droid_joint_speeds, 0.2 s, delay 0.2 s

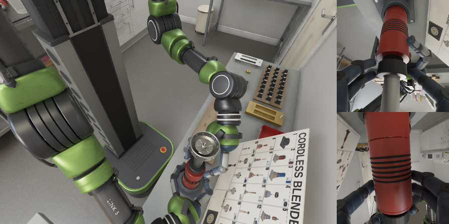R joints 13 22 27 -89 80 -46, 478 -82 899, -32 94 -14, -95 -33 -1, 53, tips 0 -35 145, 12 35 147, -12 35 146. L joints -21 0 94 32 -49 -168, 478 -72 957, -14 -63 -76, 98 -22 0, 55, tips 0 37 145, 12 -36 146, -12 -35 146. Torso joints 772. Base. Camera 521 -265 1434, -38 47 -79, 78 63 0

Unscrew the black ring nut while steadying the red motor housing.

[0.01, -0.06, 0.11, 0.02, -0.04, 0.05, 0.70, 0.000, 0.000, 0.000, 0.000, 0.000, 0.000, 0.000, 0.000, 0.000, -0.03, -0.03, 0.04, -0.11, 0.05, 0.15, 0.66, 0.000, -0.013, 0.000, 0.000, 0.010, 0.000, 0.000, 0.012, 0.000, 0.000, 0.000, 0.000, 0.00]
